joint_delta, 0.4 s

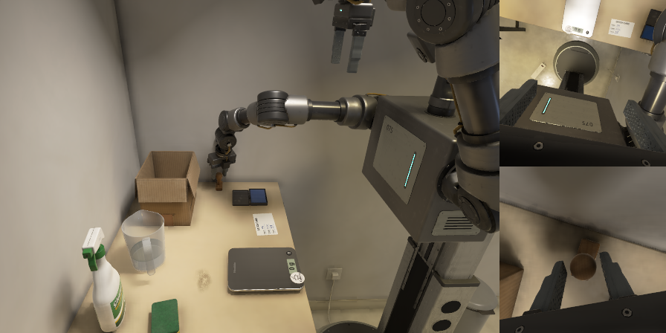R joints 97 -12 122 78 43 10 -101, 630 -449 966, 15 -27 -95, -87 -50 0, 43. L joints 153 0 -113 74 79 115 -38, 317 -6 1513, 0 0 -100, 0 -100 0, 110. Torso joints 825. Camera 574 720 1623, -6 -88 -47, -100 5 3

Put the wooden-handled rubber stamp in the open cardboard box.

R500500500500501500500488
